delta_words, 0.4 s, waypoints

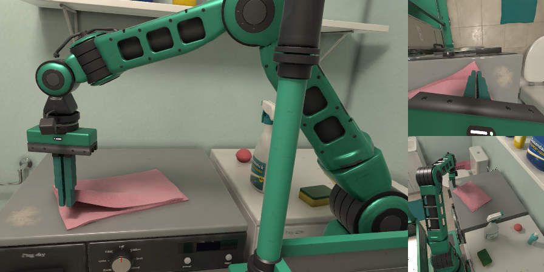R -287 353 617, 0 100 0, -100 0 1, 4. Camera 1266, 2 28 96, 100 -7 0

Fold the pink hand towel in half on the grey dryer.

R down 3 near 1 tipaway 0 open 2
